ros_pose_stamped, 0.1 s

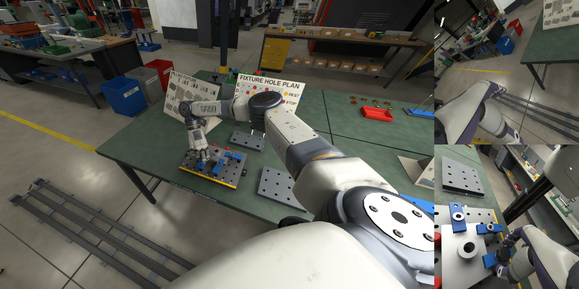R 543 -182 958, 0 1 -100, -99 12 0, 44, tips 15 17 124, 23 76 125, 6 77 125, -10 40 66, -22 39 59. L 412 464 1216, 0 0 -100, -100 0 0, 96, tips 15 12 123, 21 -106 124, 4 -106 125, -13 -107 122, -28 -104 102. Base. Head -28 47. Camera 121 -37 1496, 61 -32 -73, -47 -88 0
right_pose: {position: {x: 0.5426, y: -0.1823, z: 0.9582}, orientation: {x: -0.663, y: 0.749, z: 0.006, w: 0.005}}
right_gripper: {position: 0.0442}
right_thumb: {thumb_x: 0.0150, thumb_y: 0.0170, thumb_z: 0.1238}
right_index: {index_x: 0.0234, index_y: 0.0759, index_z: 0.1251}
right_middle: {middle_x: 0.0061, middle_y: 0.0766, middle_z: 0.1253}
right_ring: {ring_x: -0.0098, ring_y: 0.0403, ring_z: 0.0657}
right_little: {little_x: -0.0216, little_y: 0.0391, little_z: 0.0593}
left_pose: {position: {x: 0.4123, y: 0.4642, z: 1.2156}, orientation: {x: 0.707, y: -0.707, z: -0.001, w: 0.000}}
left_gripper: {position: 0.0960}
left_thumb: {thumb_x: 0.0150, thumb_y: 0.0120, thumb_z: 0.1231}
left_index: {index_x: 0.0211, index_y: -0.1057, index_z: 0.1242}
left_middle: {middle_x: 0.0040, middle_y: -0.1062, middle_z: 0.1253}
left_ring: {ring_x: -0.0126, ring_y: -0.1069, ring_z: 0.1215}
left_little: {little_x: -0.0282, little_y: -0.1044, little_z: 0.1022}
base: {forward: 0.0000, left: 0.0000, turn_left: 0.000}
head: {pan: -0.485, tilt: 0.813}

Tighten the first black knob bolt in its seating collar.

right_pose: {position: {x: 0.5430, y: -0.1838, z: 0.9582}, orientation: {x: -0.683, y: 0.730, z: 0.000, w: 0.001}}
right_gripper: {position: 0.0444}
right_thumb: {thumb_x: 0.0151, thumb_y: 0.0171, thumb_z: 0.1238}
right_index: {index_x: 0.0235, index_y: 0.0766, index_z: 0.1251}
right_ring: {ring_x: -0.0099, ring_y: 0.0404, ring_z: 0.0656}
right_little: {little_x: -0.0212, little_y: 0.0390, little_z: 0.0588}
left_pose: {position: {x: 0.4123, y: 0.4640, z: 1.2162}, orientation: {x: 0.707, y: -0.707, z: 0.000, w: 0.000}}
base: {forward: 0.0001, left: 0.0001, turn_left: 0.000}
